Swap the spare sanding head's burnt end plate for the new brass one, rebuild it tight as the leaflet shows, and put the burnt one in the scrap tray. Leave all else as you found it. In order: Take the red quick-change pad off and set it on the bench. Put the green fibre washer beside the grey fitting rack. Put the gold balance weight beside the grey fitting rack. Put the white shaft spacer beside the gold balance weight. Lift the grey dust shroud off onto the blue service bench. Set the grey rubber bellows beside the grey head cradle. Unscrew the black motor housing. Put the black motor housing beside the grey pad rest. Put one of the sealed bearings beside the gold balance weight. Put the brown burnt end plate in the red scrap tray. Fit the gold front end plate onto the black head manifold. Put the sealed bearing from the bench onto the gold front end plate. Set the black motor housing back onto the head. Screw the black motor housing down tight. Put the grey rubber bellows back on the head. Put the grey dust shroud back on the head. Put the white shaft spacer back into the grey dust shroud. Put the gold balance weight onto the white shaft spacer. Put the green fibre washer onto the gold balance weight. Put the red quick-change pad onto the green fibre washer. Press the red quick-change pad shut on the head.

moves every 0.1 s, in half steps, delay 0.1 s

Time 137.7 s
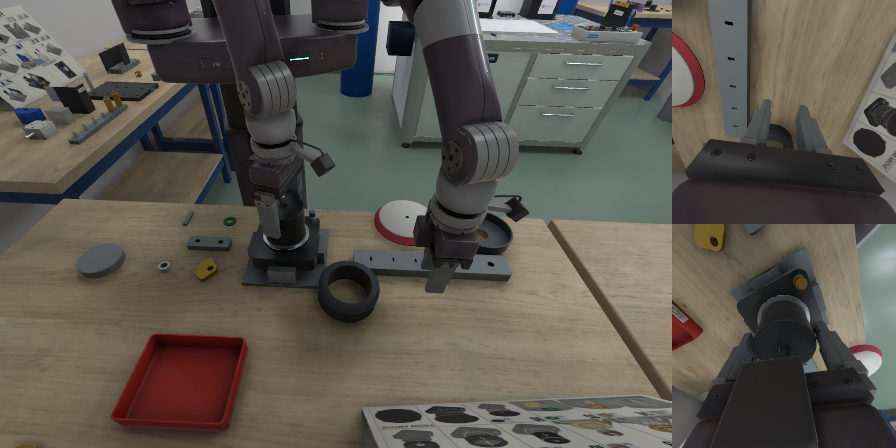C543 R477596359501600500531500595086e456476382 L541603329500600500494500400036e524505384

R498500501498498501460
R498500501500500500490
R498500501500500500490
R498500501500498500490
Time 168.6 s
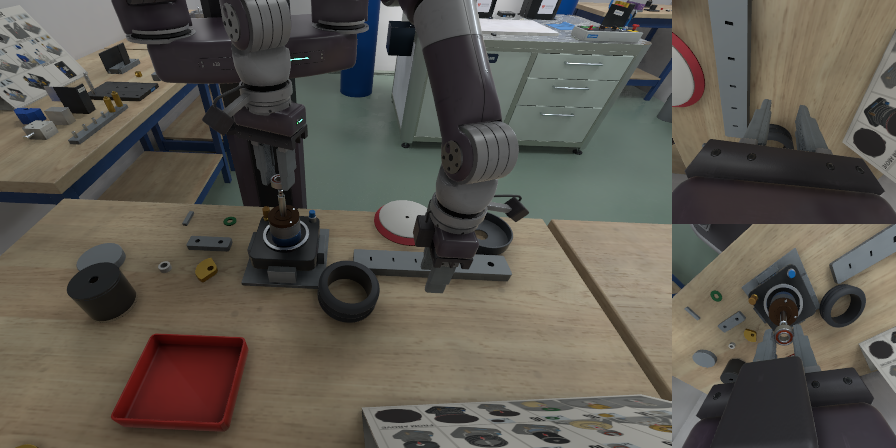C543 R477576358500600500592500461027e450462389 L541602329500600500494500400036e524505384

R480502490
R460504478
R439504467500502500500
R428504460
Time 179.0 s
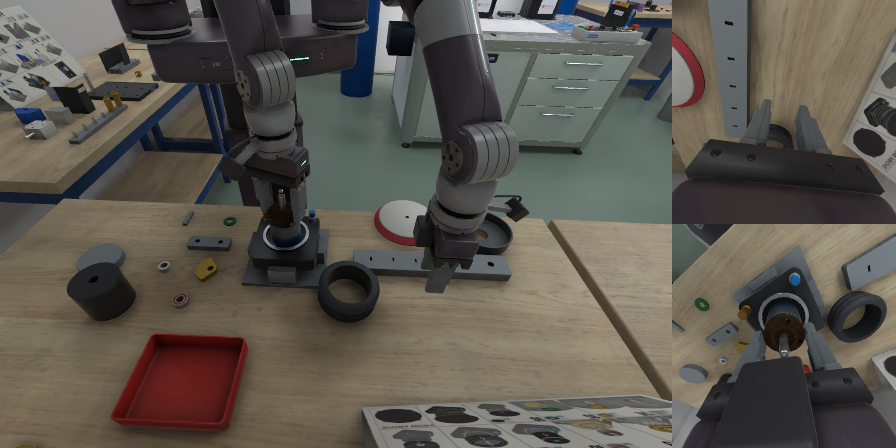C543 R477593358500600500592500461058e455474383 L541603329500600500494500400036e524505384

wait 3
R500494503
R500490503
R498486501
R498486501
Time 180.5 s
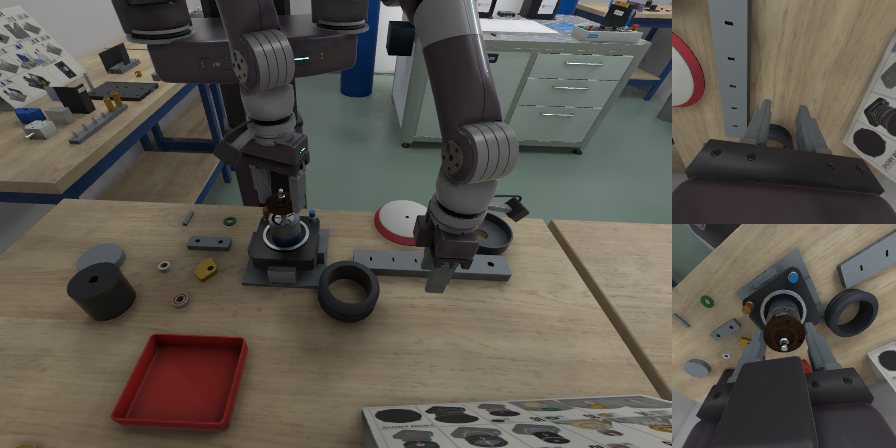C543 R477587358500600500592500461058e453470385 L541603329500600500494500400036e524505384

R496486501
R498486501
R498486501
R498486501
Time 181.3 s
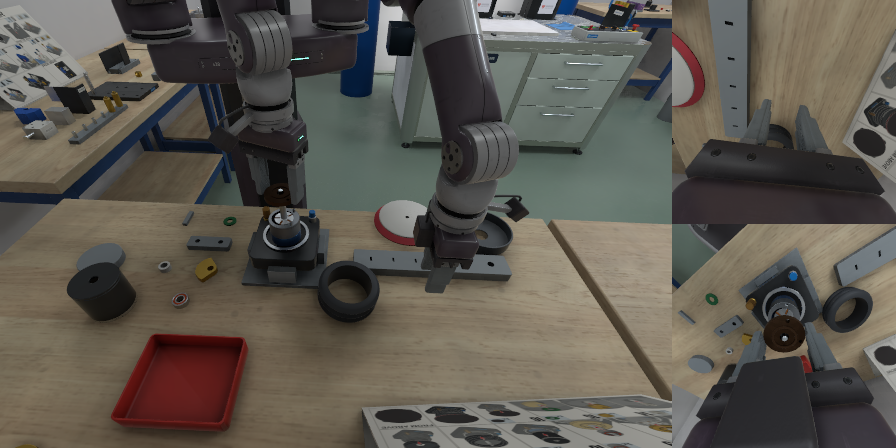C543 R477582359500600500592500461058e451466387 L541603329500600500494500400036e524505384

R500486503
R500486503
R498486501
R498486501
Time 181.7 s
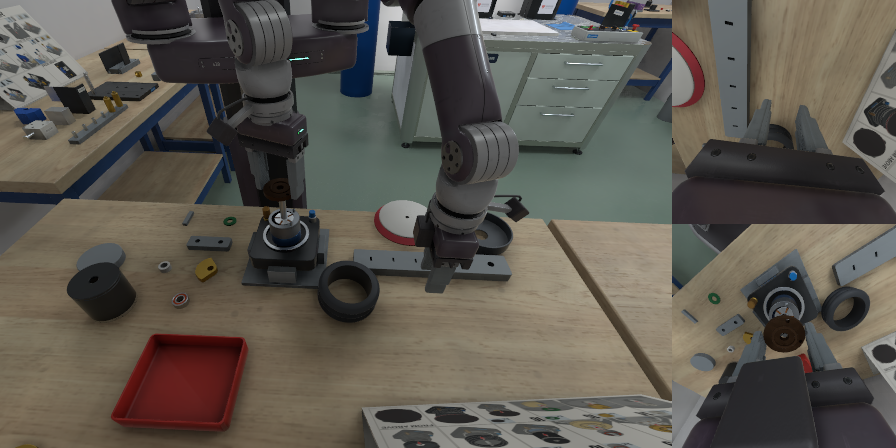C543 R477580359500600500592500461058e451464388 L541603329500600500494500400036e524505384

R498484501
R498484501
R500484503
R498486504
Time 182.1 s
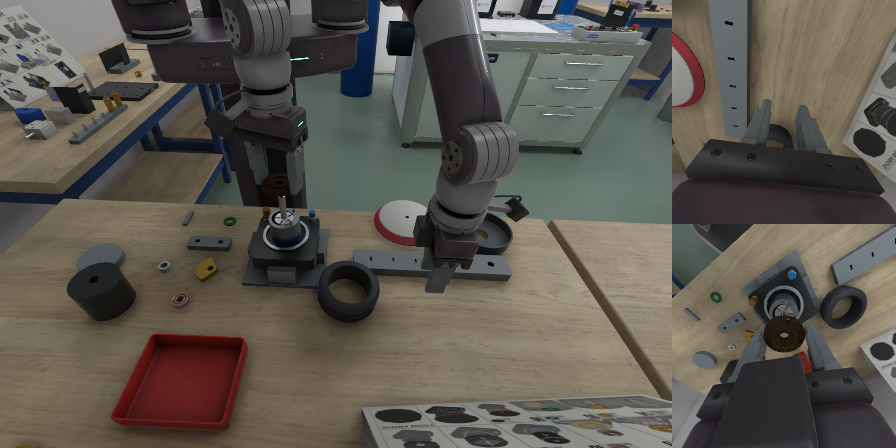C543 R477577359500600500592500461058e450462389 L541603329500600500494500400036e524505384

R498490504
R498494501
hold
hold
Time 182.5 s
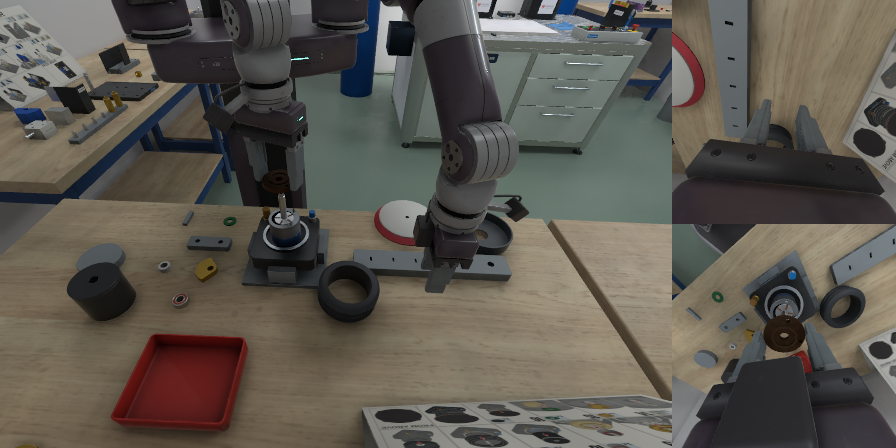C543 R477576359500600500592500461058e449461389 L541602329500600500494500400036e524505384

R497498500
R489500486
R480504468500498500500
R468510449
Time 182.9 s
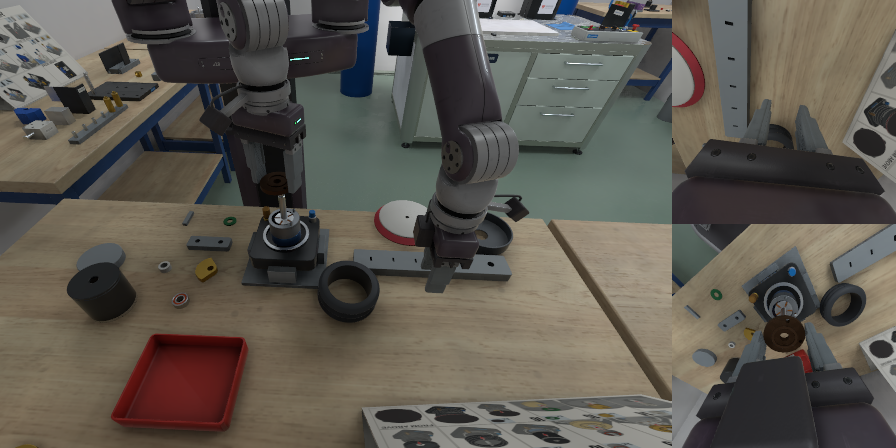C543 R475576356500600500592500461058e449462388 L541602329500600500494500400036e524505384

R461512434
R457512425498498501500
R456510420
R457510422497498500500
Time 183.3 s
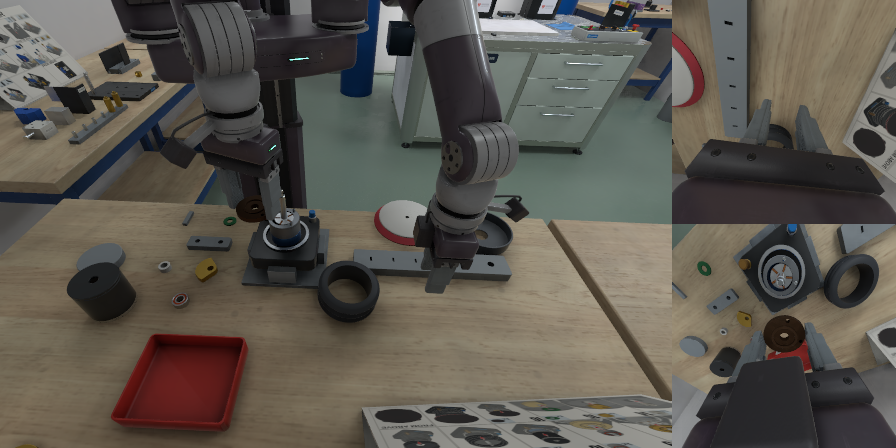C543 R468579342500600501593500462058e445466380 L541603329500600500494500400036e524505384

R458512426497498500500
R456510428
R454508424498498501500
R455512423500496500500
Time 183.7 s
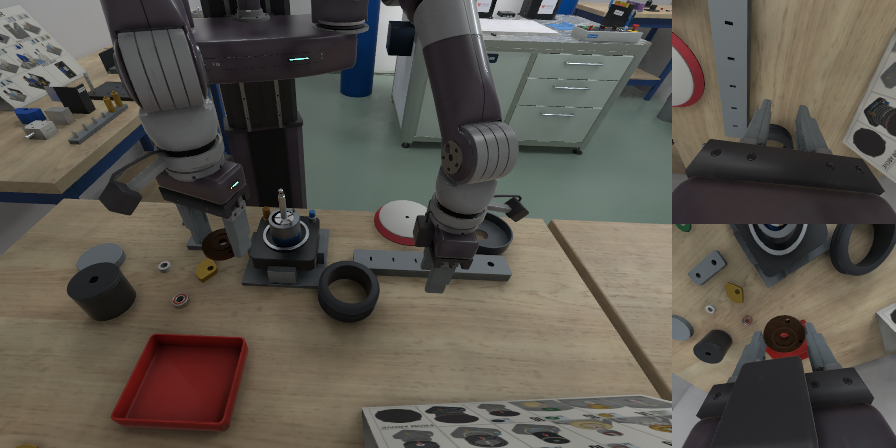C543 R459582325500600500593500463058e440473371 L541602329500600500494500400036e524505384

R458520426
R464534431497498500500
R470546439
R477562452
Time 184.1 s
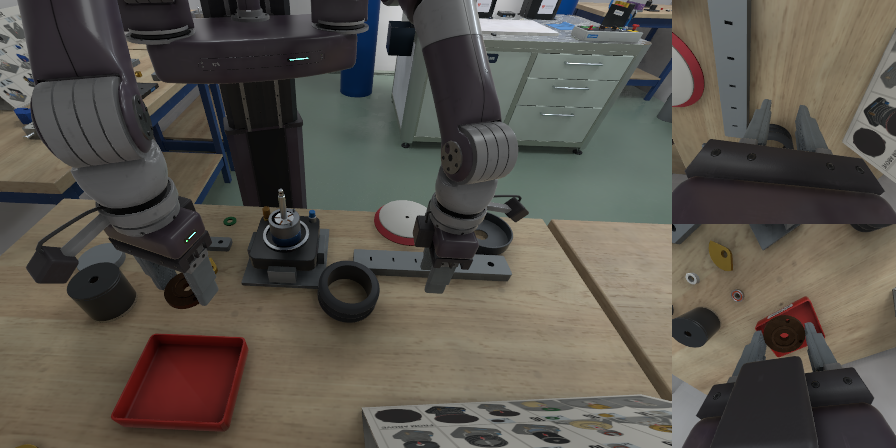C543 R451588310500600501594500466058e435484362 L541603329500600500494500400036e524505384

R483574462
R489584470
R494586477
R496582482
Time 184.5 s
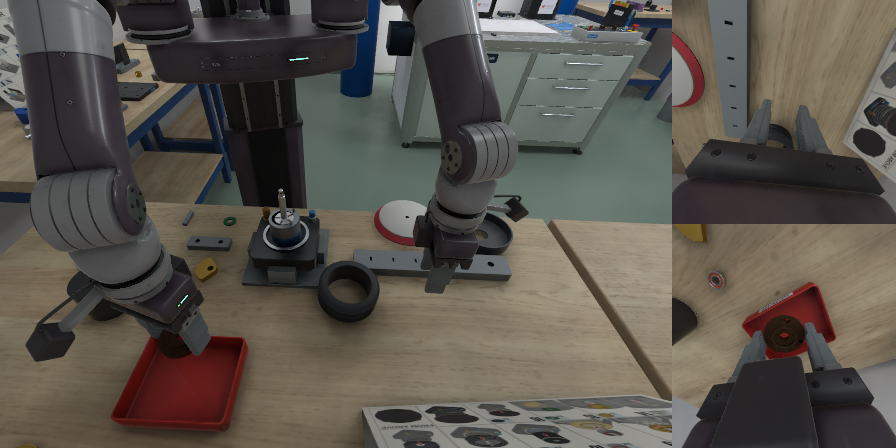C543 R447604302500600501594501466058e433502356 L541603329500600500494500400036e524504384

R496572485
R497554490
R497538492
R498518497
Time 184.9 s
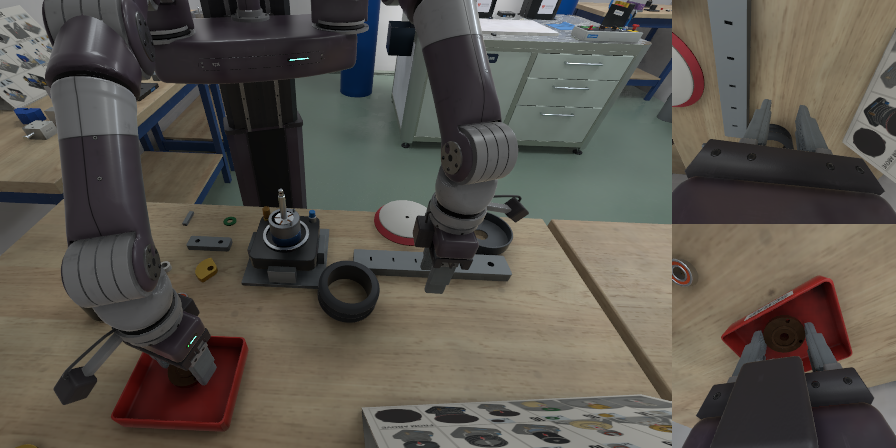C543 R447619298500600501594500466058e432522355 L541603329500600500494500400036e524504384

hold
hold
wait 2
R501498504
R501500504
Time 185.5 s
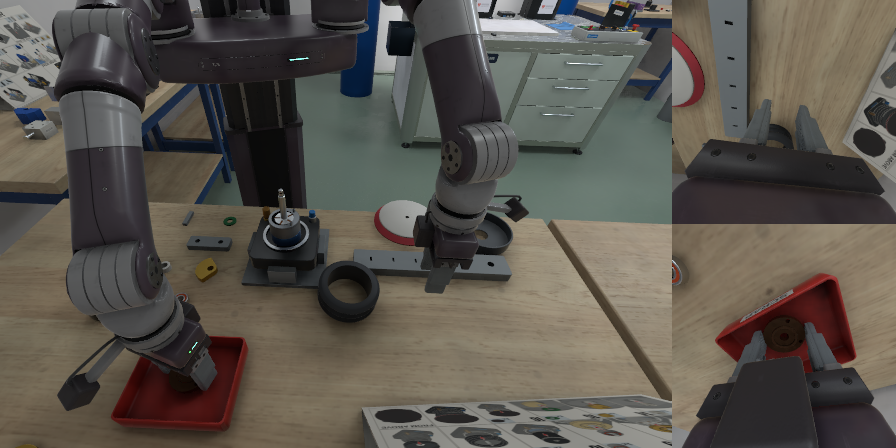C543 R446620298500600500594500466058e432526355 L541602329500600500494500400036e524504384

R499500506
R499500506
R499500506e502504499
R499502506
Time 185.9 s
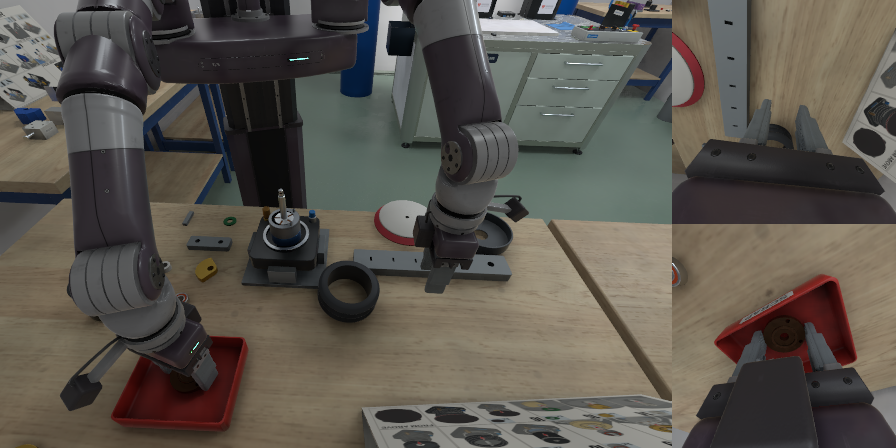C543 R447621298500600500594500466058e432527355 L541602329500600500494500400036e524504384

R498500504
R500502503
R500504503
R498496504
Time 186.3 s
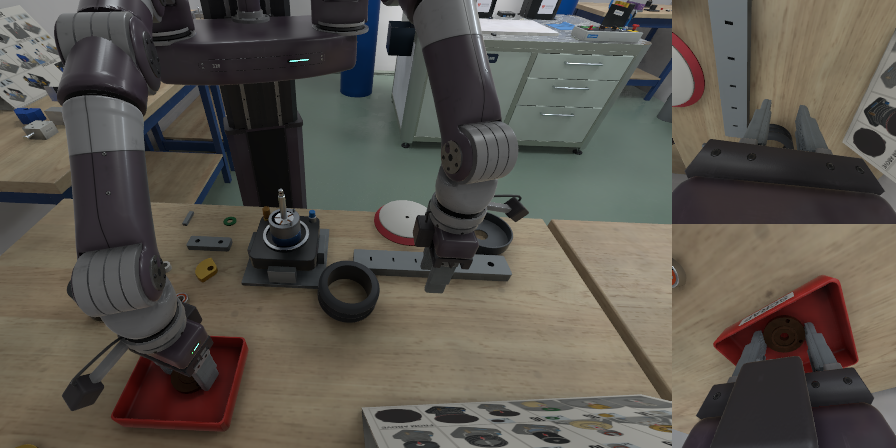C543 R447622298500600500594500466058e432527355 L541602329500600500494500400036e524505384

hold
R500496503
hold
hold
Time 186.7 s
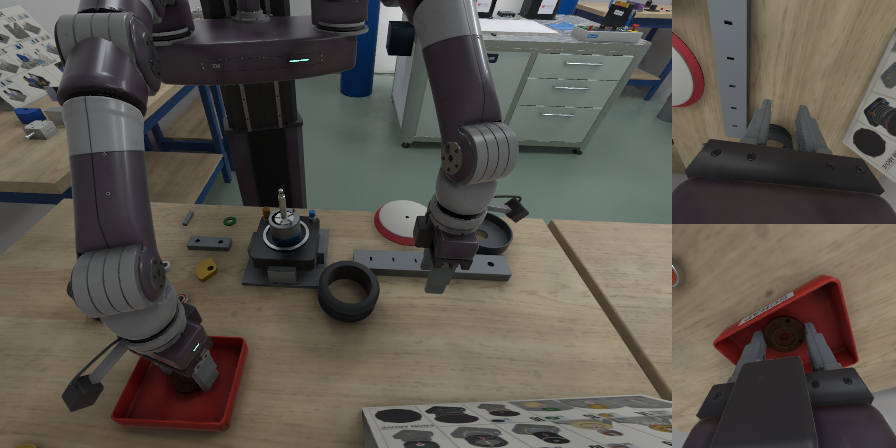C543 R447622298500600500594500466058e432527355 L541603329500600500494500400036e524505384

hold
R501498504500500500515
R501498504500498500513
hold
hold
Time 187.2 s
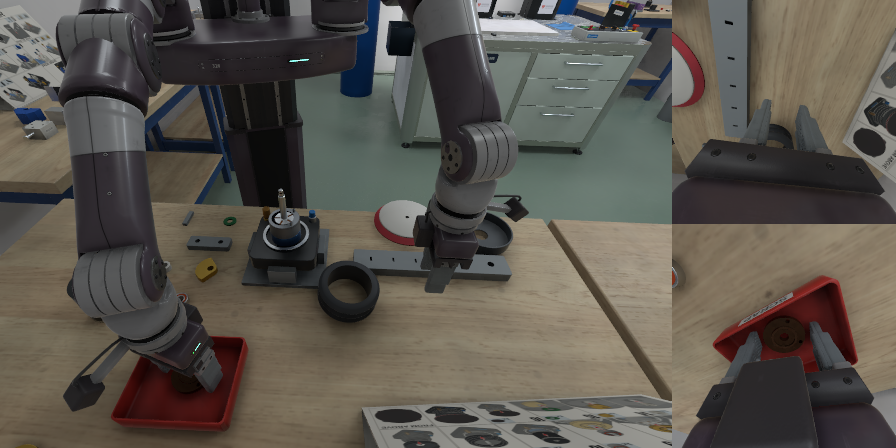C543 R447622298500600500594500466071e432527355 L541602329500600500494500400036e524505384

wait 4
R498496504
hold
R499496506
hold
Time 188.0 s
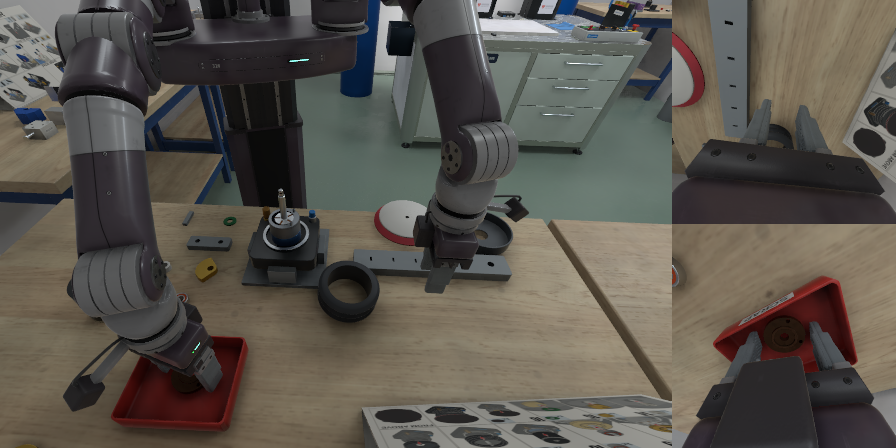C543 R447622298500600500594500466071e432527355 L541602329500600500494500400036e524505384

hold
R498476504
R498450504
R495424504
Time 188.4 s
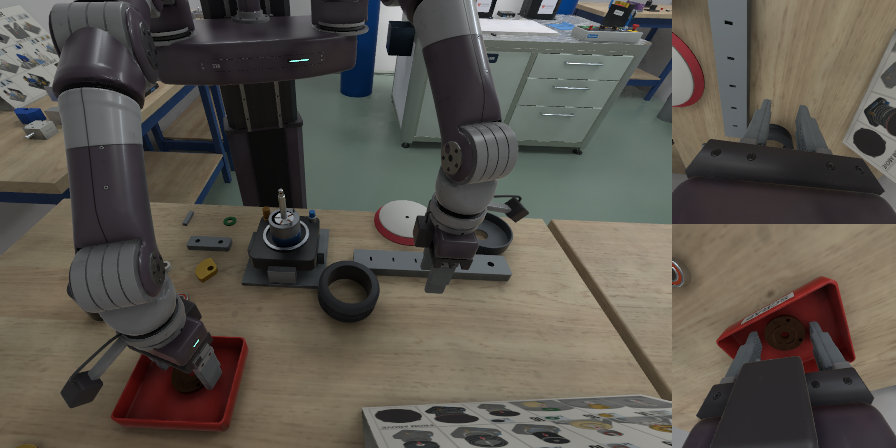C543 R447619298500600500594500466071e432524355 L541603329500600500494500400036e524505384

R487412503498500501500
R465426487491502505500
R441452470481502508500
R427480458475500510500
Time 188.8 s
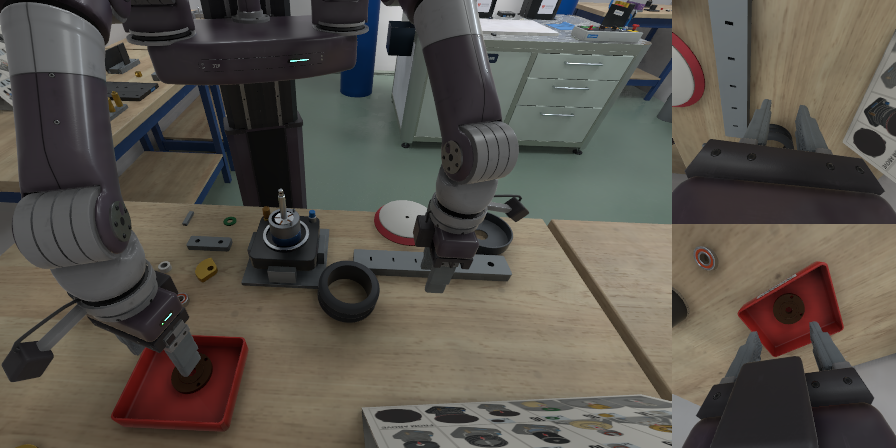C543 R442604296498600495594500466071e431507354 L541602329500600500494500400036e524505384

R420494453473500511504
R419502452471500512500
R415502450469500512500
R413502451469500512497
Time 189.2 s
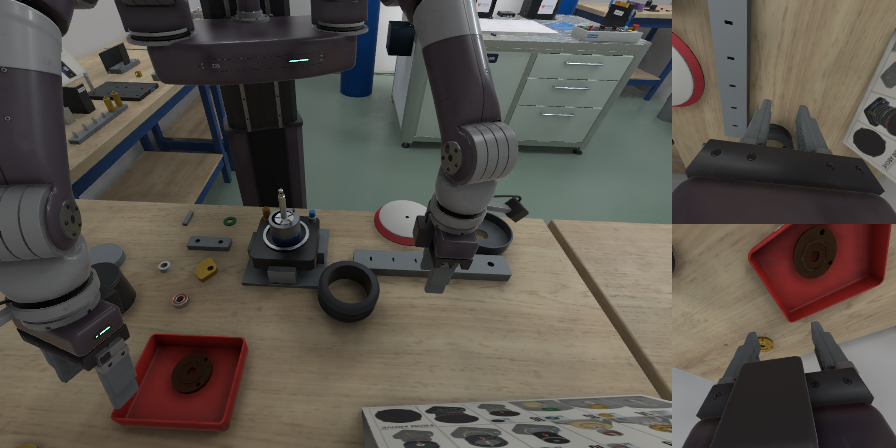C543 R425603286491596475594500466075e424503354 L541602329500600500494500400036e524505384

R415502450469500512500
R419510452470500511500
R427520455475500510500
R448538459483500508500
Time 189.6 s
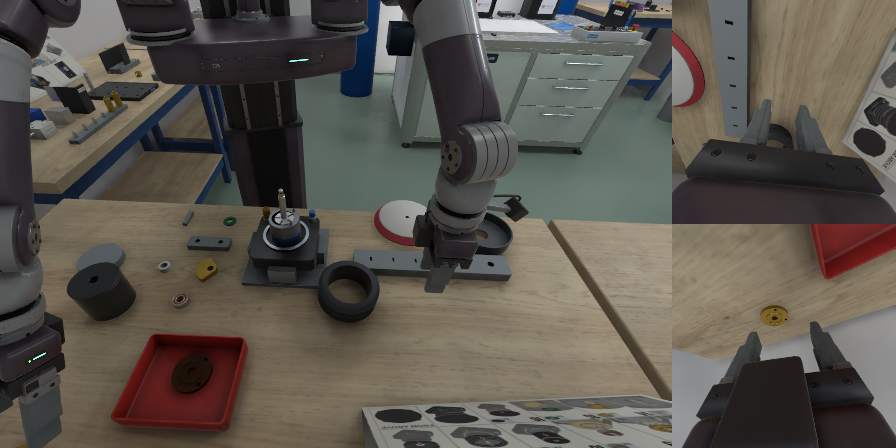C543 R408605275484588456594500466072e416507354 L541602329500600500494500400036e524505384

R469554466492500503500
R483552475
R489538483
R497518492
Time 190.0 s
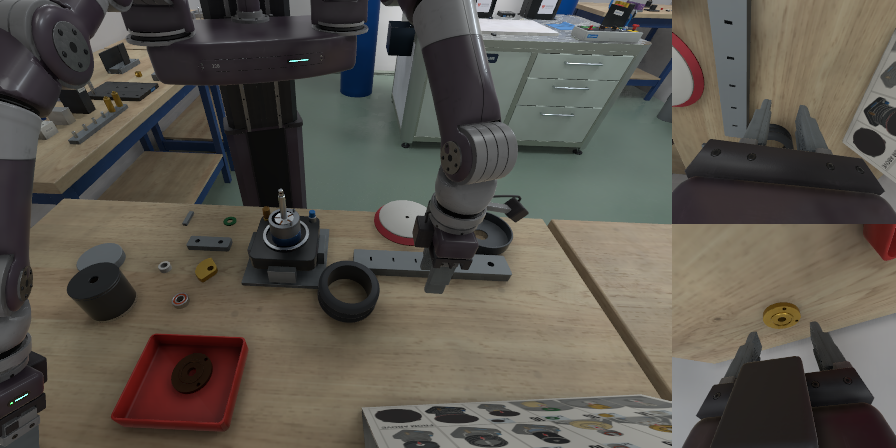C543 R401616268483586452594500466072e412524353 L541603329500600500494500400036e524505384

R500504500
hold
hold
hold
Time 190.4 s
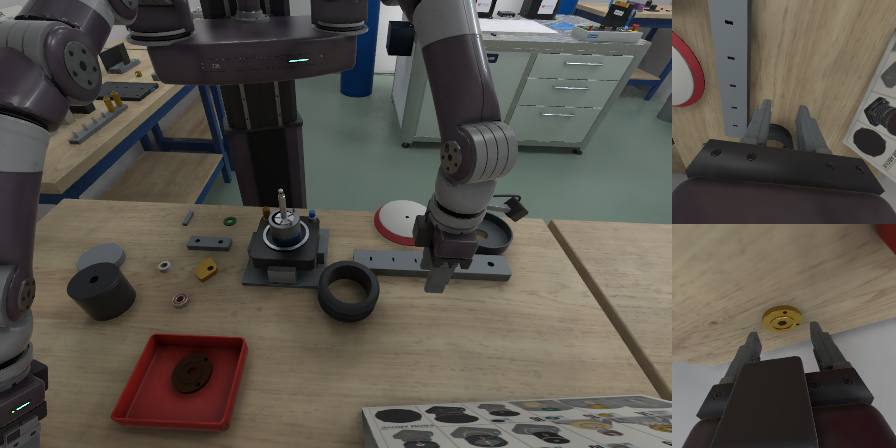C543 R401617267483586451594500466072e412529353 L541602329500600500494500400036e524505384

hold
hold
R502496503
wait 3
R501498504500500500495
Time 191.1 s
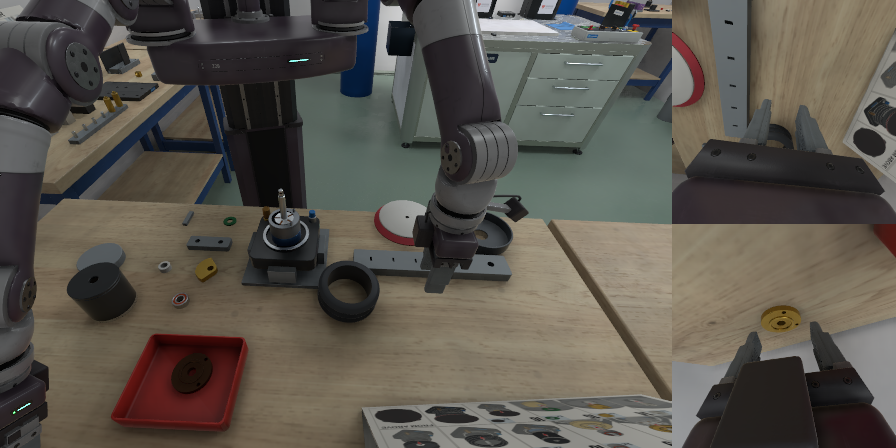C543 R401617267483586451594500466072e412529353 L541602329500600500494500400036e524505384

R498502504
R498506504
R499510506
R501508504
